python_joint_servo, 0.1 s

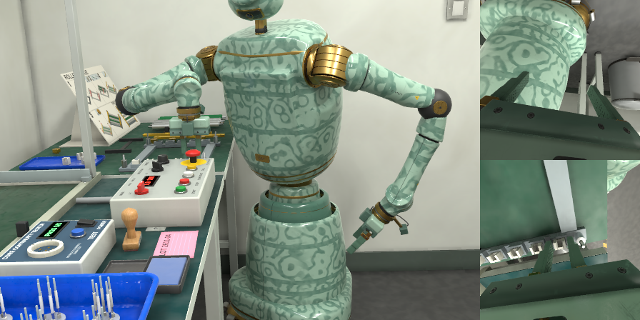R joints 87 25 -78 124 123 -129 -76, 403 -62 794, 0 0 -100, -63 77 0, 27. L joints -48 43 -19 96 141 -21 30, 28 258 485, 23 -59 -77, 93 37 -1, 110. Torso joints 167. Base. Camera 1360 1049 1165, -70 -67 -25, -68 73 -4
right.servo_j([1.511, 0.429, -1.359, 2.171, 2.139, -2.258, -1.335])
right.gripper.move(0.027)
left.servo_j([-0.845, 0.757, -0.327, 1.675, 2.462, -0.372, 0.530])
left.gripper.move(0.110)
torso.move(0.167)
base.move(0.000, 0.000, 0.000)

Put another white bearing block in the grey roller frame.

right.servo_j([1.560, 0.430, -1.358, 2.181, 2.188, -2.253, -1.318])
